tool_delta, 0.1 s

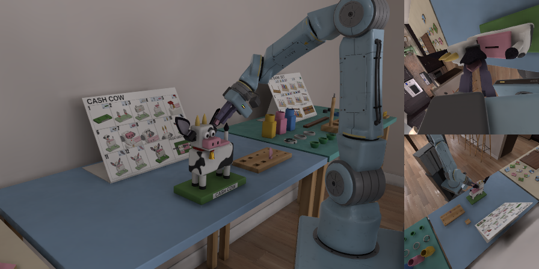R 61 226 1012, -62 74 -26, 54 65 54, 13. Base. Camera 461, 0 27 96, 100 -2 0

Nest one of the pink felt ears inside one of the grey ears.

R502499508499501498496 B500500500
